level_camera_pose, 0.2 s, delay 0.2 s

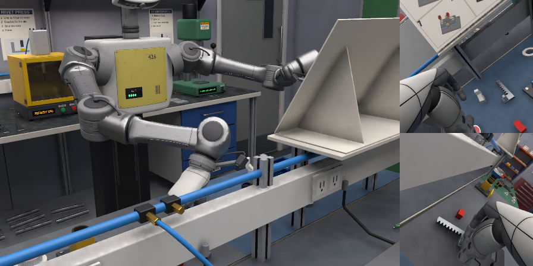R -31 469 811, 0 100 0, -67 0 -74, 0, tips 18 41 122, 19 61 124, 7 47 74, -11 43 66. L 427 357 1291, 0 100 0, -59 0 81, 19, tips 16 -26 122, 17 -76 123, 7 -47 80, -11 -43 71. Camera 501, 0 27 96, 100 2 0
R492617453500600500433500426000t500500500i500500500m500500500r500500500 L607589573500600500441500581019t500500500i500500500m500500500r500500500

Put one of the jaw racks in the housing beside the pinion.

R492610453500600500433500426000t503524489i504477486m500500495r500502495
